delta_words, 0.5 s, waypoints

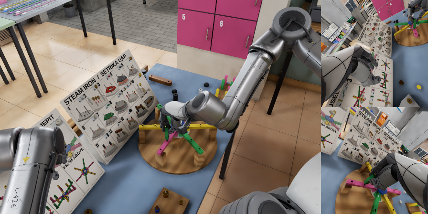R 15 646 626, -12 98 13, -66 -18 73, 1, tips 17 41 133, 27 60 136, 6 57 135, -11 46 60. L -288 560 405, 0 100 0, 7 0 -100, 32, tips 15 -27 134, 25 -75 135, 7 -75 135, -11 -44 71. Base. Camera 804, -1 66 76, 100 2 0

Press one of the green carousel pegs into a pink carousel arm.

R down 7 near 1 cw 8 close 1t496526489i493479490m500490494r500499501 L right 0 tipaway 0 close 1t500501500i500501500m500500500r500500500 B500500500
